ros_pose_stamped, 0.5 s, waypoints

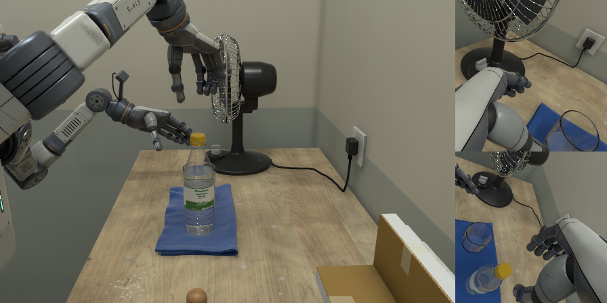R 437 169 1194, 4 2 -100, 57 82 4, 52, tips 15 13 124, 21 80 125, 4 81 125, -12 81 122, -27 83 109. L 379 401 1020, 60 -54 -59, -68 -74 0, 96, tips 15 10 124, 22 -104 125, 4 -104 125, -13 -105 122, -28 -104 103. Camera 479 -645 1351, 3 94 -33, 100 -3 0
right_pose: {position: {x: 0.4371, y: 0.1688, z: 1.1937}, orientation: {x: 0.302, y: 0.953, z: 0.015, w: 0.015}}
right_gripper: {position: 0.0520}
right_thumb: {thumb_x: 0.0151, thumb_y: 0.0134, thumb_z: 0.1242}
right_index: {index_x: 0.0205, index_y: 0.0802, index_z: 0.1253}
right_middle: {middle_x: 0.0042, middle_y: 0.0805, middle_z: 0.1252}
right_ring: {ring_x: -0.0122, ring_y: 0.0807, ring_z: 0.1220}
right_little: {little_x: -0.0275, little_y: 0.0831, little_z: 0.1087}
left_pose: {position: {x: 0.3792, y: 0.4014, z: 1.0200}, orientation: {x: 0.831, y: -0.324, z: 0.422, w: 0.163}}
left_gripper: {position: 0.0960}
left_thumb: {thumb_x: 0.0148, thumb_y: 0.0105, thumb_z: 0.1236}
left_index: {index_x: 0.0215, index_y: -0.1038, index_z: 0.1245}
left_middle: {middle_x: 0.0041, middle_y: -0.1043, middle_z: 0.1254}
left_ring: {ring_x: -0.0127, ring_y: -0.1053, ring_z: 0.1219}
left_little: {little_x: -0.0279, little_y: -0.1036, little_z: 0.1027}

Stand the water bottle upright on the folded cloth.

right_pose: {position: {x: 0.4324, y: 0.1538, z: 1.2345}, orientation: {x: 0.301, y: 0.953, z: 0.014, w: 0.015}}
right_gripper: {position: 0.0523}
right_thumb: {thumb_x: 0.0150, thumb_y: 0.0135, thumb_z: 0.1242}
right_index: {index_x: 0.0198, index_y: 0.0809, index_z: 0.1254}
right_middle: {middle_x: 0.0042, middle_y: 0.0806, middle_z: 0.1251}
right_ring: {ring_x: -0.0121, ring_y: 0.0808, ring_z: 0.1220}
right_little: {little_x: -0.0274, little_y: 0.0832, little_z: 0.1087}
left_pose: {position: {x: 0.3590, y: 0.4550, z: 1.0360}, orientation: {x: 0.831, y: -0.324, z: 0.422, w: 0.162}}
left_thumb: {thumb_x: 0.0147, thumb_y: 0.0104, thumb_z: 0.1236}
left_index: {index_x: 0.0215, index_y: -0.1034, index_z: 0.1247}
left_middle: {middle_x: 0.0042, middle_y: -0.1047, middle_z: 0.1253}
left_ring: {ring_x: -0.0126, ring_y: -0.1052, ring_z: 0.1219}
left_little: {little_x: -0.0278, little_y: -0.1038, little_z: 0.1028}
